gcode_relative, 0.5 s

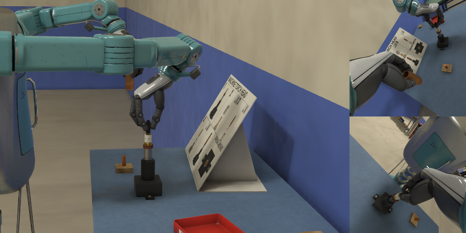R 452 -1 190, 0 1 -100, -99 -13 0, 6, tips 16 35 124, 24 57 126, 6 56 124. L 425 335 279, 0 0 -100, -79 61 0, 18, tips 15 -30 124, 24 -63 125, 7 -63 124. Base. Camera 302 -1497 545, 14 97 -22, 99 -14 2

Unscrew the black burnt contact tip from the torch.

T1 G91 G1 X0.7 Y0.1 Z-0.1 A0.2 B-0.1 C-43.4 S25.3
T1 M100 (thumb) -0.9 -10.6 0.3
T1 M100 (index) 0.0 8.4 0.0
T1 M100 (middle) 0.0 7.7 0.9
T2 G91 G1 X0.0 Y0.0 Z0.0 A0.0 B0.0 C0.0 S3.1
